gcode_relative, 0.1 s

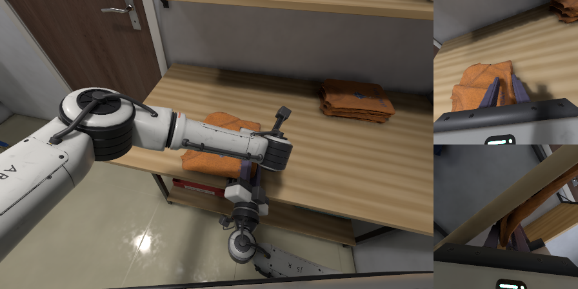R 470 -133 824, 96 -27 0, 19 68 71, 28. L 549 -150 823, 75 -9 -66, -26 -95 -18, 35. Base. Head -3 52. Camera 146 -4 1294, 62 -3 -78, -5 -100 0

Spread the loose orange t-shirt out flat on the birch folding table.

T1 G91 G1 X-2.4 Y-5.2 Z1.8
T2 G91 G1 X-1.3 Y-2.6 Z5.5
